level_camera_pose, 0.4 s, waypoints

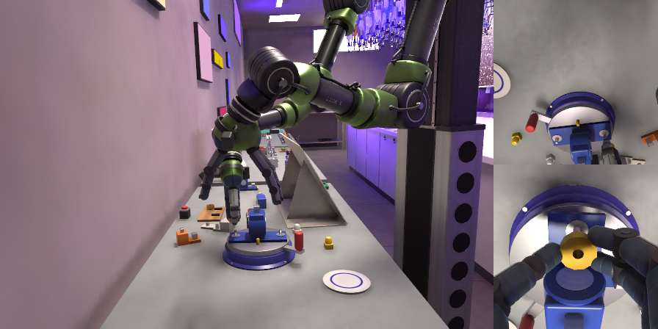R -46 308 927, 0 100 0, -9 0 100, 19, tips 0 -19 144, 12 18 146, -12 18 146. L -21 182 683, 0 100 0, -96 0 28, 126, tips 0 75 145, 12 -74 147, -12 -74 147. Base. Camera 415, -1 18 98, 100 4 0
R488577482500600500491500600019t500500500i500500500m500500500 L495545421500600500404500528126t500500500i500500500m500500500 B500500500

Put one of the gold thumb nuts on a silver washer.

R488581481500600500491500600005t500513495i500489496m500489496
